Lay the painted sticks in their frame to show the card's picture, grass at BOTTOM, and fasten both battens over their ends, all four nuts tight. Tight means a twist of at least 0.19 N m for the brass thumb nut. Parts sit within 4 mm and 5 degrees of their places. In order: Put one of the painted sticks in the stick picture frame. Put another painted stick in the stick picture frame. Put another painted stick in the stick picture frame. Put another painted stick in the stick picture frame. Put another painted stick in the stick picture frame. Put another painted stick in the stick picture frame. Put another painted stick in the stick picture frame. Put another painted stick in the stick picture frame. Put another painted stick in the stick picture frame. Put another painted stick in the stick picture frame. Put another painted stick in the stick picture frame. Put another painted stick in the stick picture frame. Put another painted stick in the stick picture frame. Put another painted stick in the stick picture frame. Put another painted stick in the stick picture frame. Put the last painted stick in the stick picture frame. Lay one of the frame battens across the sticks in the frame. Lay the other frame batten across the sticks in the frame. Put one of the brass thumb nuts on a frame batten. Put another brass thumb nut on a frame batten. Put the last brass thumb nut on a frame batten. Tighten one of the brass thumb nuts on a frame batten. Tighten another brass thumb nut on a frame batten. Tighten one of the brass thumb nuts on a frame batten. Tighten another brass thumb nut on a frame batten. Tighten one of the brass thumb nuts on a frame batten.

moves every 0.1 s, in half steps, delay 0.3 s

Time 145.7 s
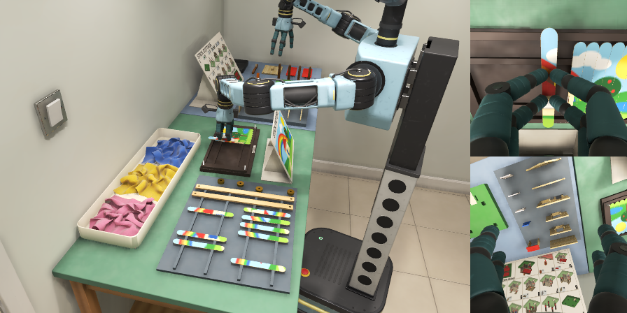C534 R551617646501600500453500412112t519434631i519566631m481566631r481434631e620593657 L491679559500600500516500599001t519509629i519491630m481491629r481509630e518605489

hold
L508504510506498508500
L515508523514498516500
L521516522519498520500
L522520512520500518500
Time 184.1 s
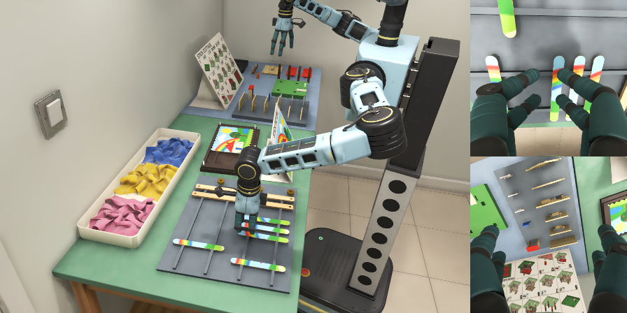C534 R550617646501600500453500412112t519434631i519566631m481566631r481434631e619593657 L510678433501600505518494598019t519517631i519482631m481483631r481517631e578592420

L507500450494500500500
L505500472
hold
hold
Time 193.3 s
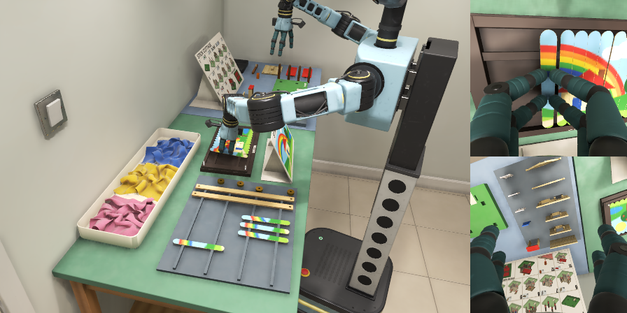C534 R550617646501600500453500412112t519434631i519566631m481566631r481434631e619594656 L493685544492598518516483597001t519508629i519491629m481491629r481508630e522605466

L501500498501500498500t500503501i500496502m500496501r500504501
L499504498507502489500
L497508497515504481500
L496506501515504481500
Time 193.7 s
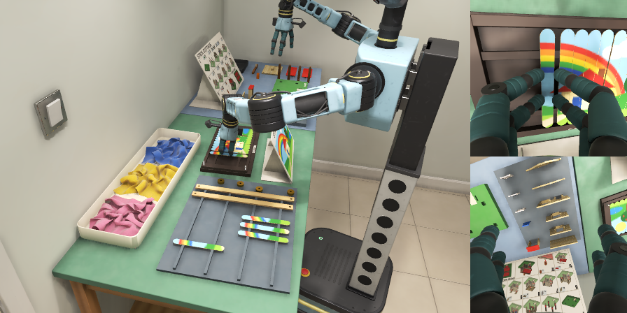C534 R551617646501600500453500412112t519434631i519566631m481566631r481434631e619594656 L493685544493598518516483597012t519515631i519486631m481486631r481514631e522605466

L497502503512502487500
L500500506
L502500509
hold
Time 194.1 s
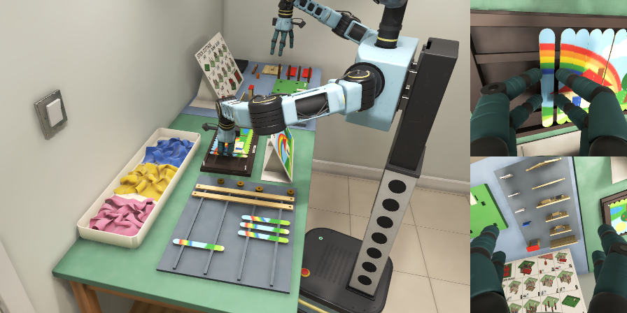C534 R551617646501600500453500412112t519434631i519566631m481566631r481434631e619594656 L493686544502597525516475596015t519516631i519485631m481485631r481515631e522607465

L501498502
L502492499
L502484494
L503476490
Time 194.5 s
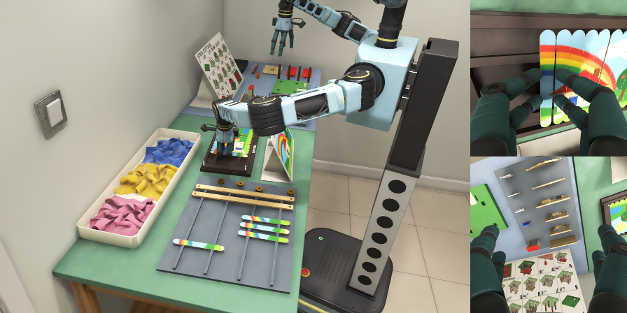C534 R551617646501600500453500412112t519434631i519566631m481566631r481434631e619594656 L493687546505596527515473595015t519516631i519485631m481485631r481515631e522607465

L507472483
L514468464498500499500
L519470439496500501500
L527476408494502500500
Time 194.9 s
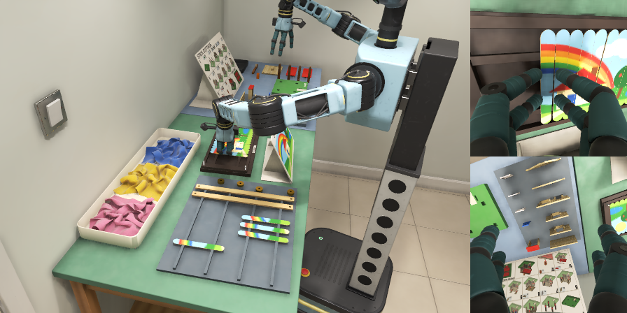C534 R551617646501600500453500412112t519434631i519566631m481566631r481434631e619594656 L493684545505596527515472595015t519516631i519485631m481485631r481515631e522607464

L532484382491502502500t500502500i500498500m500498500r500502500
L534488366489502501500
L537490357487502501500r500502500
L539492357488502499500
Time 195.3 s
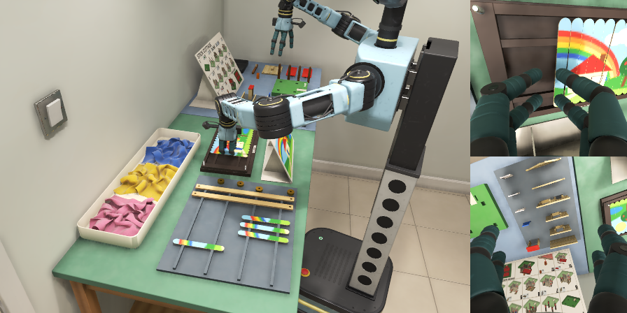C534 R550617646501600500453500412112t519434631i519566631m481566631r481434631e619594656 L495679535504597525516474595015t519516631i519485631m481485631r481515631e526604455

L541494358486502498500
L541496356485502500500
L544498354487502501500
Re500500500 L546498355487502501500e611490443
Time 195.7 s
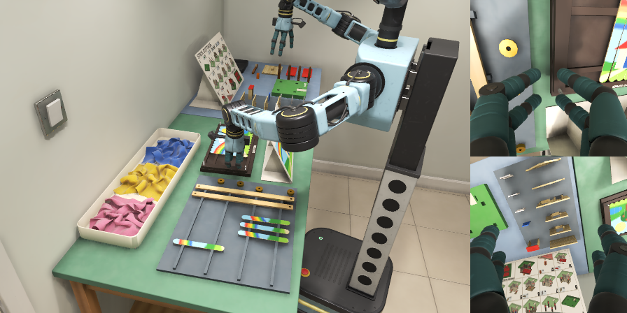C534 R551617646501600500453500412112t519434631i519566631m481566631r481434631e619594656 L502677511503598519517480597018t519517631i519483632m481483631r481517631e540601437

L546498355487502501500e610490453
L543502356487502501500e609490465
L542508360485502500500e598486477
L536508377485502500500e583486485
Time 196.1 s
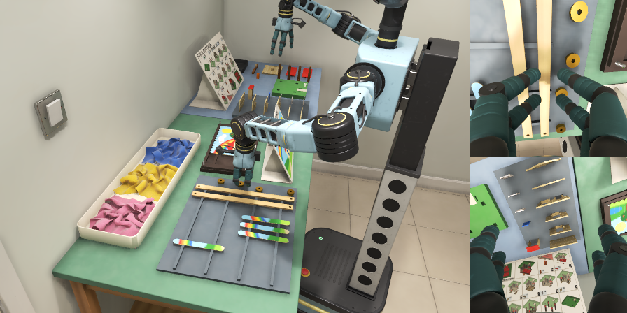C534 R550617646501600500453500412112t519434631i519566631m481566631r481434631e619594656 L509677484502599512518488598018t519517631i519483632m481483631r481517631e559598425

L530508398487502501500
L522504425489502501500
L517502447
L510500470
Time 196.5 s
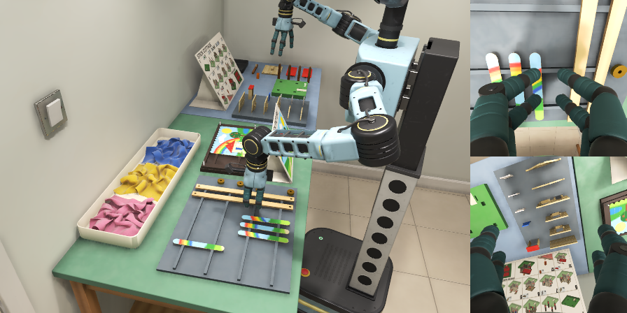C534 R551617646501600500453500412112t519434631i519566631m481566631r481434631e619594656 L516677460501600505519495598019t519517631i519483632m481483631r481517631e578596420

hold
L503500497498500499500
hold
hold
